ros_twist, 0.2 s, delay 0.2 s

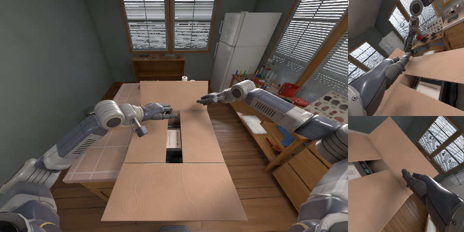R 650 -199 1251, 12 5 -99, 90 42 13, 0, tips 64 96 80, 23 81 105, 5 84 111, -13 78 105, -31 69 92. L 499 52 1295, 27 -26 -93, -65 66 -37, 0, tips 65 -96 80, 23 -81 105, 5 -84 111, -13 -78 106, -32 -68 91. Base. Head 0 41. Camera 118 0 1669, 75 0 -66, 0 -100 0

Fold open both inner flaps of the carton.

right_twist: {linear: {x: -0.173, y: 0.141, z: -0.052}, angular: {x: -0.08, y: 0.07, z: 0.85}}
right_gripper: {position: 0.000}
right_thumb: {thumb_x: 0.000, thumb_y: 0.000, thumb_z: 0.000}
right_index: {index_x: 0.000, index_y: 0.000, index_z: 0.000}
right_middle: {middle_x: 0.000, middle_y: 0.000, middle_z: 0.000}
right_ring: {ring_x: 0.000, ring_y: 0.000, ring_z: 0.000}
right_little: {little_x: 0.000, little_y: 0.000, little_z: 0.000}
left_twist: {linear: {x: 0.130, y: -0.007, z: -0.142}, angular: {x: 0.47, y: 0.30, z: -0.82}}
left_gripper: {position: 0.000}
left_thumb: {thumb_x: 0.000, thumb_y: 0.000, thumb_z: 0.000}
left_index: {index_x: 0.000, index_y: 0.000, index_z: 0.000}
left_middle: {middle_x: 0.000, middle_y: 0.000, middle_z: 0.000}
left_ring: {ring_x: 0.000, ring_y: 0.000, ring_z: 0.000}
left_little: {little_x: 0.000, little_y: 0.000, little_z: 0.000}
cmd_vel: {linear: {x: 0.000, y: 0.000}, angular: {z: 0.00}}
head: {pan: 0.00, tilt: 0.00}
